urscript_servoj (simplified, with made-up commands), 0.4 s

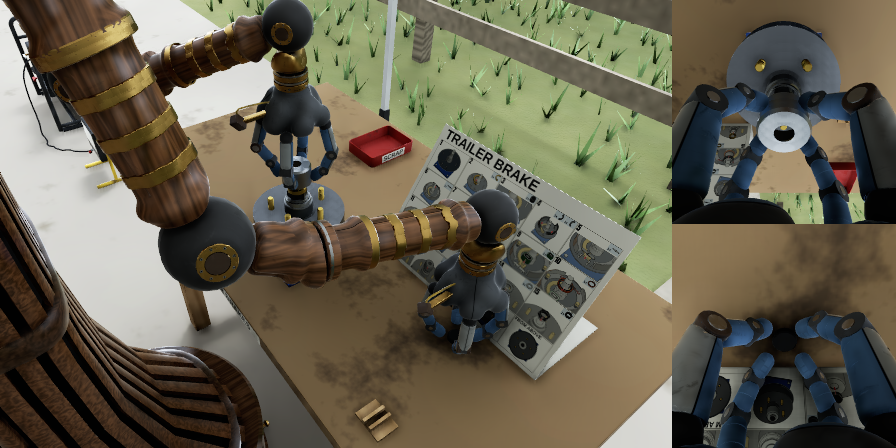R joints 74 16 -64 76 15 -84 -58, 547 -470 24, 0 0 -100, 71 70 0, 44, tips 0 -32 179, 31 0 179, 0 32 179, -31 0 179. L joints -24 8 -21 106 3 -112 1, 443 -97 219, 0 0 -100, -70 71 0, 51, tips 0 36 178, 36 0 178, 0 -35 179, -35 0 178. Torso joints 640. Base. Camera 22 -794 797, 45 60 -66, 81 -59 0
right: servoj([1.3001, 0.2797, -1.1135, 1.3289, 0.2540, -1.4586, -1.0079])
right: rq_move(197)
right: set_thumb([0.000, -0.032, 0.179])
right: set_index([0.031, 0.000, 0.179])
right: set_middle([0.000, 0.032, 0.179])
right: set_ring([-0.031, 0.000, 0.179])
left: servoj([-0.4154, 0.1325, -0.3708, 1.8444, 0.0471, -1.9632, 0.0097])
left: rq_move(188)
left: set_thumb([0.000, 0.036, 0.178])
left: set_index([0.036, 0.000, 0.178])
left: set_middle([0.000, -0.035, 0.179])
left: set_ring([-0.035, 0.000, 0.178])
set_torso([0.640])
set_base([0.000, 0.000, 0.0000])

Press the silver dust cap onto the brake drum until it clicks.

right: rq_move(198)
right: set_index([0.032, 0.000, 0.179])
right: set_ring([-0.032, 0.000, 0.179])
left: servoj([-0.4157, 0.1329, -0.3692, 1.8231, 0.0582, -1.9517, 0.0117])
left: rq_move(208)
left: set_thumb([0.000, 0.014, 0.168])
left: set_index([0.006, -0.002, 0.162])
left: set_middle([0.000, -0.002, 0.161])
left: set_ring([-0.003, 0.000, 0.162])
set_base([0.000, 0.000, -0.0004])
